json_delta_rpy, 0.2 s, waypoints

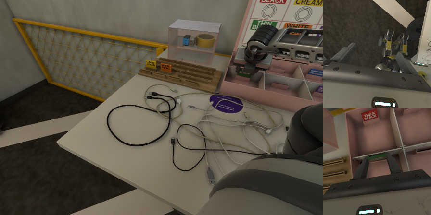R 322 -682 55, 26 -58 -77, -91 -41 0, 49. L 233 330 412, 0 0 -100, 0 -100 0, 110. Base. Head -40 42. Camera 104 -54 364, 57 -48 -67, -64 -77 0

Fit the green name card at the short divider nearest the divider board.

{"right": {"position": {"x": -0.8, "y": 0.6, "z": -8.0}, "rotation": {"roll": 0.1, "pitch": 0.1, "yaw": 0.0}, "grip": 0.35}, "left": {"position": {"x": 0.1, "y": 0.0, "z": 0.0}}, "base": {"forward": -0.1, "left": 0.1, "turn_left": 0.0}}
